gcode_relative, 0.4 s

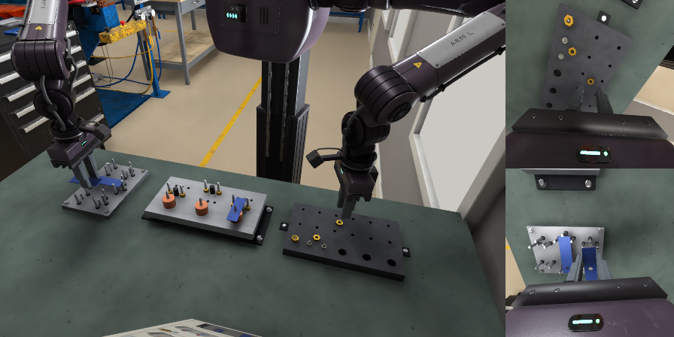R 514 -230 93, 0 0 -100, 95 32 0, 24. L 297 336 78, 0 0 -100, -86 -50 0, 24. Base. Camera 824 395 571, -69 -38 -61, -49 87 0

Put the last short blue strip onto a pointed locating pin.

T1 G91 G1 X-11.7 Y25.1 Z16.7 A0.0 B-0.1 C13.6 S0.0
